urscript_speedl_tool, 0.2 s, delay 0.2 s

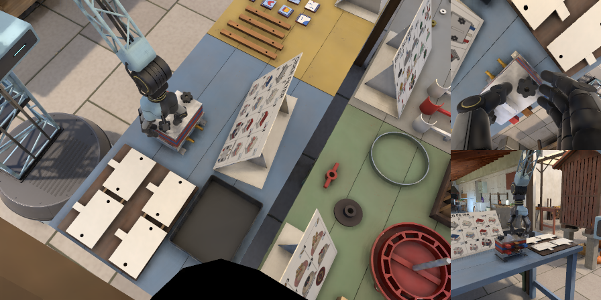R -175 1079 585, 0 100 0, -97 0 -24, 53, tips 0 -39 176, 30 37 178, 0 37 178, -30 37 178. Base. Camera 1222, 3 91 41, 100 -3 0

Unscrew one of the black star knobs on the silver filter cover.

speedl(in_tool([0.000, -0.002, 0.009, 0.00, 0.00, -0.06]), a=5)
rq_move(201)
set_thumb([0.000, 0.033, 0.000])
set_index([0.000, -0.035, 0.000])
set_middle([0.000, -0.035, 0.000])
set_ring([0.000, -0.035, 0.000])
set_base([0.000, 0.000, 0.00])
